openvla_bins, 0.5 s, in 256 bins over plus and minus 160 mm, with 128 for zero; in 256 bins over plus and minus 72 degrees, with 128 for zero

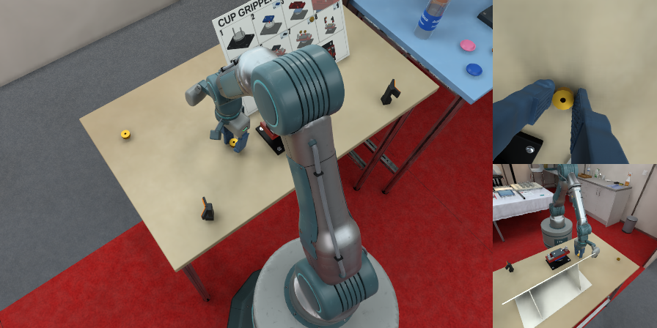R -47 -71 1129, 0 45 89, -73 -61 31, 27. Base. Camera 991, 0 -45 -89

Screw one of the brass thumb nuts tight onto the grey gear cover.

129 125 119 128 128 128 1 128 128 128
